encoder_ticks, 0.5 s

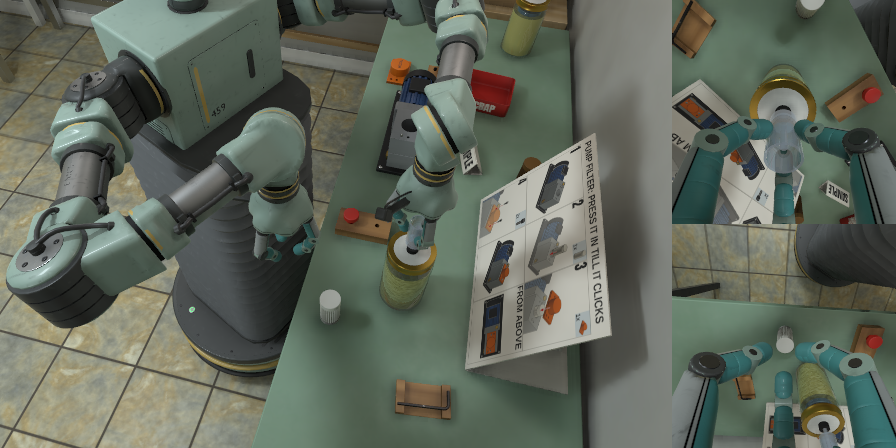R joints 105 41 -84 122 -113 120 132, 393 -168 250, 0 0 -100, 0 100 0, 26, tips 0 -21 147, 18 10 147, -18 10 147. L joints 111 10 -106 78 -98 100 -130, 535 9 234, 0 0 -100, -96 -28 0, 25, tips 0 19 146, 17 -10 146, -19 -11 146. Torso joints 405. Base. Camera 726 -457 943, -35 45 -82, 77 64 2
3239,2520,1088,3442,759,3408,3550,26,0,-21,147,18,10,147,-18,10,147,3313,2157,845,2938,935,3182,572,25,0,19,146,17,-10,146,-19,-11,146,405,0,0,2048

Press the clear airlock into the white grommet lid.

3239,2520,1088,3442,759,3408,3550,25,0,-21,147,18,10,147,-18,10,146,3310,2157,844,2940,934,3179,575,10,0,-3,134,-11,7,126,10,6,127,405,0,0,2048
